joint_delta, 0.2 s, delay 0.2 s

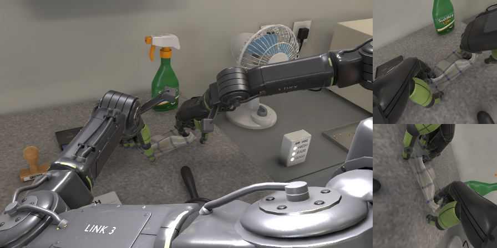R joints 84 13 -101 74 -130 53 -145, 616 -4 16, 19 -27 -95, 80 60 -1, 19, tips 15 24 125, 15 74 124, 6 43 74, -10 40 66, -22 39 60. L joints 59 36 -62 83 56 -55 44, 604 127 15, -6 -34 -94, -100 9 3, 21, tips 16 -23 124, 15 -74 123, 7 -44 74, -10 -41 63, -22 -40 57. Torso joints 427. Camera -58 380 531, 75 -40 -52, -45 -89 4

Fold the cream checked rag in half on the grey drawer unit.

R502509499517496504508497t500500500i500495501m500500500r500500500l500500500 L495508501517496497509496t499498501i500505502m500500499r500501502l501500501
